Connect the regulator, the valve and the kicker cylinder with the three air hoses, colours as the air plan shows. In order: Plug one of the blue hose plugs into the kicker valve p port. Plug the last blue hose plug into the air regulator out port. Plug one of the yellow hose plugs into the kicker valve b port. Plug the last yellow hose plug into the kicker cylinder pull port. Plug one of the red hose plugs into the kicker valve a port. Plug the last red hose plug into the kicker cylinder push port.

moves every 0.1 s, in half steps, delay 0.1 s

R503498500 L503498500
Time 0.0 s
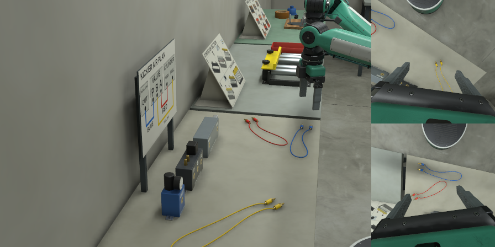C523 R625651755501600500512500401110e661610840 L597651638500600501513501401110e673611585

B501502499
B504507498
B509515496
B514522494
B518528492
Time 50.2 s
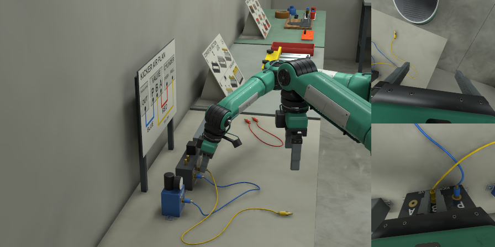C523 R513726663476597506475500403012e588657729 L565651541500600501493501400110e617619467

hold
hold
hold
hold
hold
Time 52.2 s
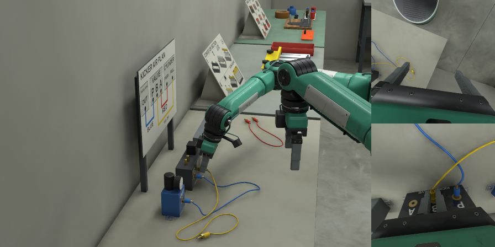C523 R513726663476597506475500403012e588657729 L565651541500600501493501400110e617619467

hold
hold
hold
hold
hold
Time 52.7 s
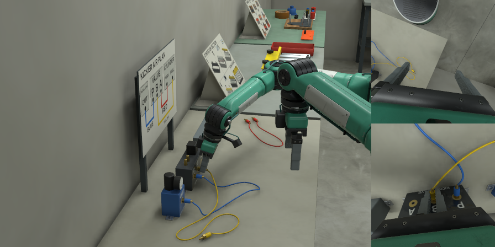C523 R513726663476597506475500403012e588657729 L565651541500600501493501400110e617619467

hold
hold
hold
hold
hold
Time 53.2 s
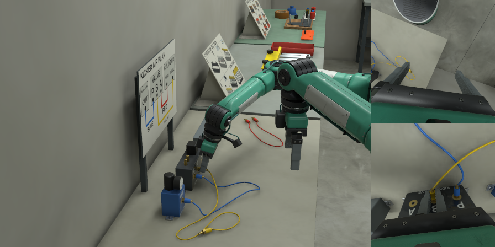C523 R513726663476597506475500403012e588657729 L565651541500600501493501400110e617619467

hold
hold
hold
hold
hold
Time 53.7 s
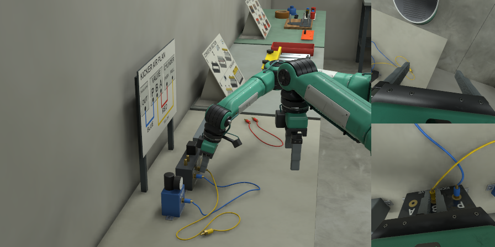C523 R513726663476597506475500403012e588657729 L565651541500600501493501400110e617619467

hold
hold
hold
hold
hold
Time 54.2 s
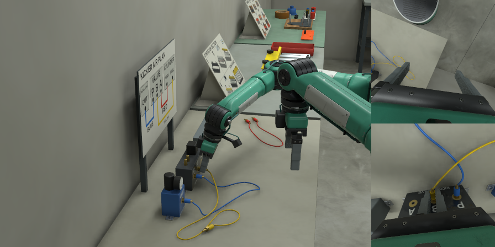C523 R513726663476597506475500403012e588657729 L565651541500600501493501400110e617619467

hold
hold
hold
hold
hold
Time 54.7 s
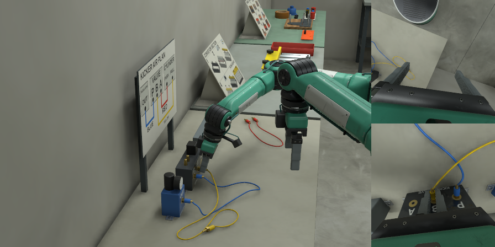C523 R513726663476597506475500403012e588657729 L565651541500600501493501400110e617619467

hold
hold
hold
hold
hold
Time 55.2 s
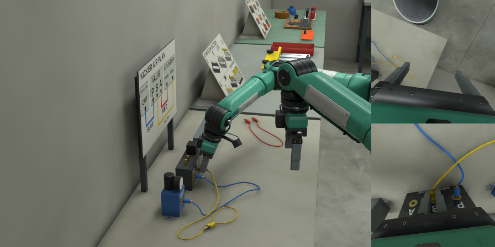C523 R513726663476597506475500403012e588657729 L565651541500600501493501400110e617619467

hold
hold
hold
hold
hold
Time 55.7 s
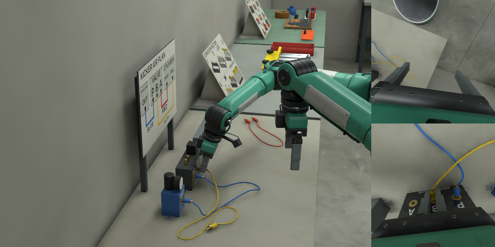C523 R513726663476597506475500403012e588657729 L565651541500600501493501400110e617619467

hold
hold
hold
hold
R503496500500500500500
hold
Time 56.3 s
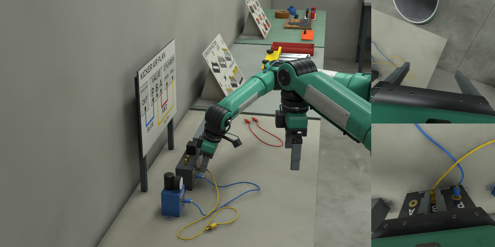C523 R513726663476597506475500403012e588657729 L565651541500600501493501400110e617619467

hold
hold
R501498501
hold
hold
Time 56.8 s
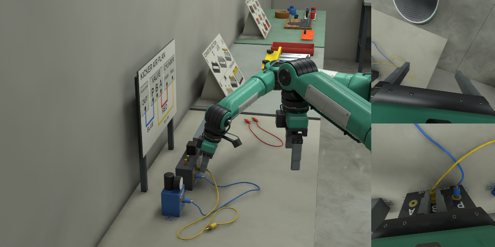C523 R513726663477597506475500403012e588657728 L565651541500600501493501400110e616619467

hold
R501498501500500500515
hold
hold
hold
R503496500
